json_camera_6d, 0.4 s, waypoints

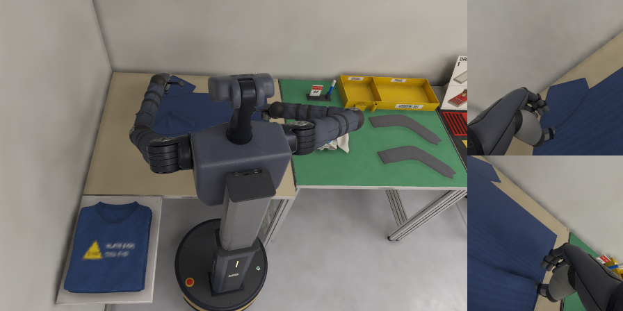R 155 -173 1659, -8 57 81, -3 -82 57, 30, tips 15 25 125, 21 69 125, 4 70 125, -13 70 122, -28 72 109. L -346 -347 1728, -9 41 91, 2 91 -41, 30, tips 15 -24 124, 21 -69 125, 4 -70 125, -13 -70 122, -28 -72 109. Base. Camera 1338, 9 -56 -82
{"right": {"position": [0.155, -0.173, 1.659], "rotation": [-0.996, -0.021, -0.089, -0.034, -0.819, 0.573], "gripper": 0.030, "thumb": [0.015, 0.025, 0.125], "index": [0.021, 0.069, 0.125], "middle": [0.004, 0.070, 0.125], "ring": [-0.013, 0.070, 0.122], "little": [-0.028, 0.072, 0.109]}, "left": {"position": [-0.346, -0.347, 1.728], "rotation": [0.996, 0.019, 0.087, 0.019, 0.912, -0.409], "gripper": 0.030, "thumb": [0.015, -0.024, 0.124], "index": [0.021, -0.069, 0.125], "middle": [0.004, -0.070, 0.125], "ring": [-0.013, -0.070, 0.122], "little": [-0.028, -0.072, 0.109]}, "base": [0.000, 0.000, 0.000]}

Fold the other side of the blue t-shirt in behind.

{"right": {"position": [0.155, -0.173, 1.658], "rotation": [-0.996, -0.021, -0.089, -0.034, -0.819, 0.573], "gripper": 0.030, "thumb": [0.015, 0.025, 0.125], "index": [0.021, 0.069, 0.125], "middle": [0.004, 0.070, 0.125], "ring": [-0.013, 0.069, 0.122], "little": [-0.027, 0.072, 0.109]}, "left": {"position": [-0.346, -0.347, 1.728], "rotation": [0.996, 0.018, 0.087, 0.019, 0.912, -0.409], "gripper": 0.030, "thumb": [0.015, -0.023, 0.124], "index": [0.021, -0.070, 0.125], "middle": [0.004, -0.070, 0.125], "ring": [-0.013, -0.070, 0.122], "little": [-0.028, -0.072, 0.109]}, "base": [0.017, 0.000, 0.000]}
